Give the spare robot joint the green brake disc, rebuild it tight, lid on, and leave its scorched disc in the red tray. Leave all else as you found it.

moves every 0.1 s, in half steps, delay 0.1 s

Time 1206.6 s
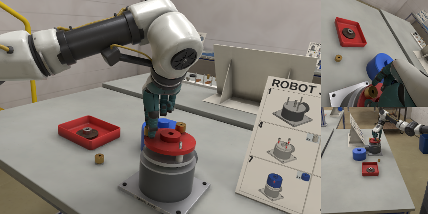C520 R497558380500600500486500599018t514524624i515570625m506544574r490540566l479539560e426518348

hold
hold
Rt501504501i500495500
R494494499
Rt500504500i499495500
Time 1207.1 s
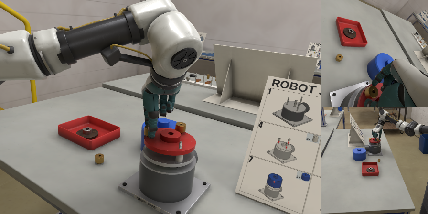C520 R497558379500600500485500599015t515526624i516568626m506544574r490540566l479539560e427518348

Rt500503499i500497499
Rt501508498i501493498m500500499r500500499l500500499
Rt501513497i502488497m500500497r500500497l500500497
Rt501514496i502486496l501500497
Rm500500497r500500497
Rt501514496i502486496m500500497r500500497l501501497
Rm500500497
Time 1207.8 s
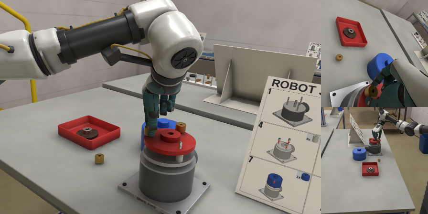C520 R497558379500600500485500599010t515530624i516564625m506544571r490540563l479539557e427518348

R494496499500508500500m500500497r500500497
R494496499500524500500m500500497r500501497l500500498
R494496497500538500500
R492496499500544500500m500500497r500501498l500500498
R494496499500546500500
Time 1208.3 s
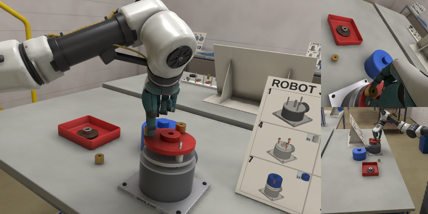C520 R497558379500600499499501600009t514530624i516564625m506544567r490541558l479540553e425524341

R496496498500560500500t504513497m500500497r499501498l500501499
R496496498500576500500
R496496498500586498500
R496496498502590498500m500501499r500502499l500501499
R496496498502582498500
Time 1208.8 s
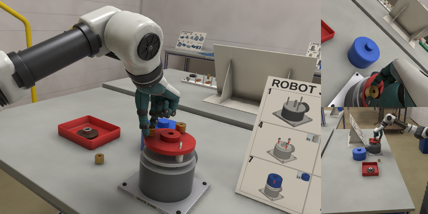C520 R497558380499600499552501586008t514531624i516564625m506544563r490542556l478541552e419530321

R498496498502550500500
hold
R498496498
hold
Rt503511497i501487496
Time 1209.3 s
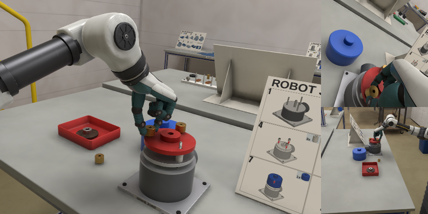C520 R498558380499600500580500561009t514531624i516564625m506545562r490543556l478542551e417532317

Rt501505499i500494499
Rt500499500i500501500
Rt500497500i501503500
Rt500495500i501504500
Rt500494500i500505500m500499504r500499502l500499501
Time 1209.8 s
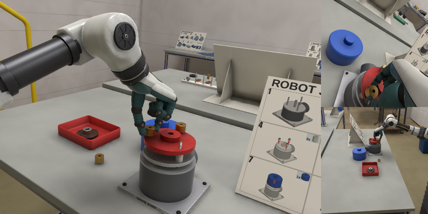C520 R498558380499600500579500561012t515529624i516566626m506545562r490543556l478542551e417532317

Ri499503500m500498507r500498506l501498505
Rm500499508r500499504l500499504
Rm500500506r500497504l500499503
Ri500499500m500500502r500498504l501498503
Rm500500502
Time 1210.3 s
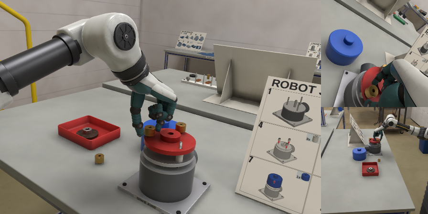C520 R498558379499600500580500561018t515524624i515571626m506543571r490541561l478540555e417532317

R496496500500476500500m500500502l501499503
R496496500498442500500r500500502
R498496500500418500500m500500502
R498496500500412500500r500501501l500501501
R498496500502414500500r500501501
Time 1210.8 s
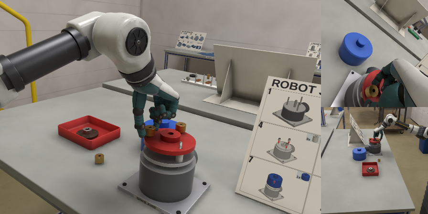C520 R497558379499600499556501583018t515524624i516570626m506543573r490539565l479538559e419530320

R496496502502428498500
R494496503500442498500
R494496499498452498500
R494496499500454500500
R494496501500466500500
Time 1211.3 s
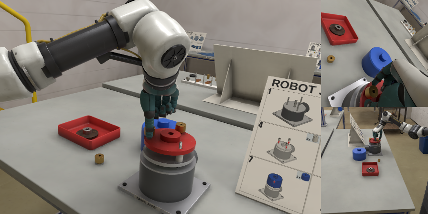C520 R497558379500600500501500600018t515524624i516570626m506543574r490540566l479539559e424525340

hold
hold
hold
hold
hold
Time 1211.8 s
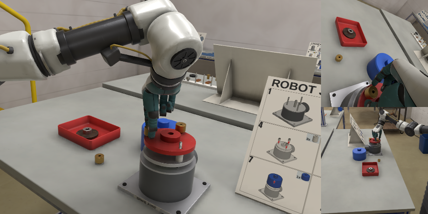C520 R497558379500600500486500599018t515524624i516570626m506543574r490540566l479539559e426518348

R494496499
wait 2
Rt501505500i500494500
R494496499500498500500
Ri499494500
Rt500499500i500497499
Rt500504499i501493498m500500499r500500499
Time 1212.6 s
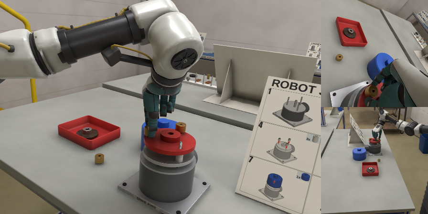C520 R497558379500600500485500599012t515528624i515566626m506543574r490540566l479539559e427517349

Rt501510497i502488496m500500497r500500497l500500498
Rt500509498i501489497
Rm500500497r500500497l501500497
Rt501508498m500500497r500500497
Rt501507498m500500497l501501497
R494496497500506500500t501504499i501493498m500500497r500500497
R494496497500522498500m500500497l500500498
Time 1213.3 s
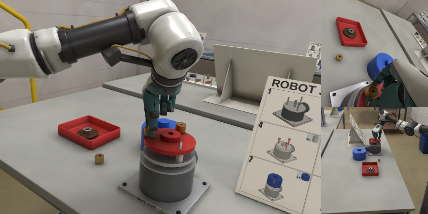C520 R497558379500600500485500599010t515529624i515564625m507543569r490540561l479539556e427517349

R493494495500536498500m500500497r500501498l500500498
R491496495500544500500t500506499i501492498r500501498
R494496497500546500500t501507498i502490497m500501498
R496496496500558500500t501508498i502487496m500501498r500501498l500501499
R496494496500574500500t501509498i502486496l500501499
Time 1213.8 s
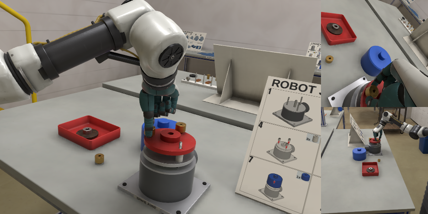C520 R497558379500600499513501599009t515530623i515565625m507544565r490541558l479540553e423527334

R496494496502586500500t502510498i502485496m500501498l500501499
R496494498502590500500r499501499l500501499
R496494498502584498500
R496496500500556498500
Rr500501499
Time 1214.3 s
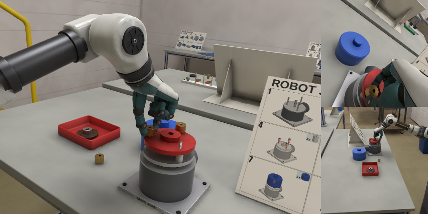C520 R498558379499600500573501569009t515531624i516565626m507545563r490542557l478542551e417531317

R496494498500506500500
hold
hold
hold
R496496498
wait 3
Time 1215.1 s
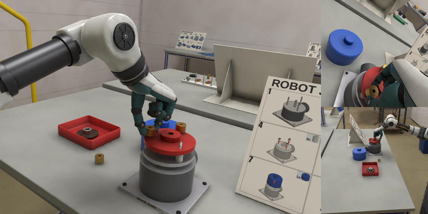C520 R498558380500600500580500560009t515531624i515565625m507545562r490543556l478542551e417532317

Rt501505498i501491497
Rt500501500i500498500
Rt500498500i500502500
Rt500496500i500504500
Rt500495500i500504500
hold
Rm500499502r500499502l500499501
Rm500499506r500497503
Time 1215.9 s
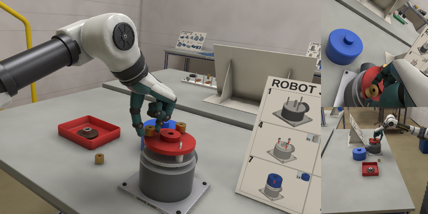C520 R497558379500600500580500560017t515526624i515570626m507545563r490543556l478542551e417532317

Rt501498501m500498507r500498506l500498505
Rm500499507r500500504l500499503
R498496500500488500500t500499500m499500506r500500503l501498504
R498496500500458500500m500500502r500500502l501499503
R498496498500430500500m500500502r500500502
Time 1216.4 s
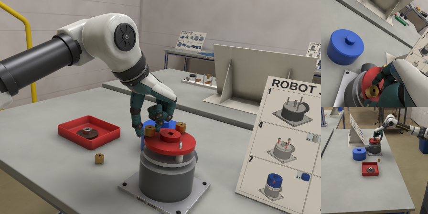C520 R497558379499600500576501565018t515524624i515570626m506543572r490541562l478539556e417532317

R500496498500414500500m500500502r500500502
R498496500500410500500r500500502l500500502
R496496502500422500500r500500502
R494496503500438500500
R496496500500450498500r500499501
